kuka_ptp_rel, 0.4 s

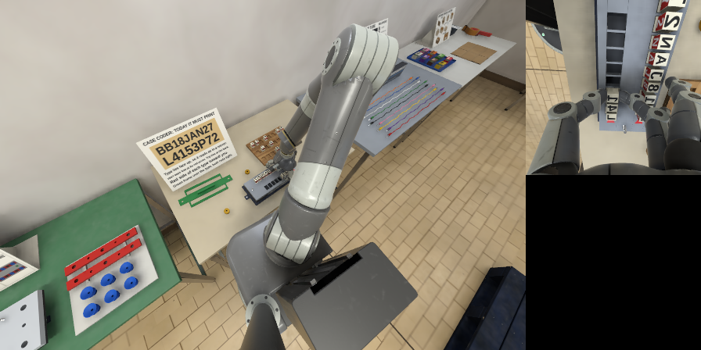R joints 56 34 23 131 -44 24 -14, 381 -223 70, 1 0 -100, 99 13 1, 15, tips 0 -21 176, 30 95 176, 0 17 178, -30 99 175. Torso joints 897. Base. Camera -1 122 872, 46 -26 -85, -50 -87 0

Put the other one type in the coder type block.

PTP_REL {A1 1.39, A2 -0.61, A3 1.55, A4 0.05, A5 -0.31, A6 1.16, A7 -0.39}
GRIP(23.1)
SET_thumb({thumb_x 0.0, thumb_y -9.2, thumb_z 1.7})
SET_middle({middle_x 0.0, middle_y 12.6, middle_z 3.0})
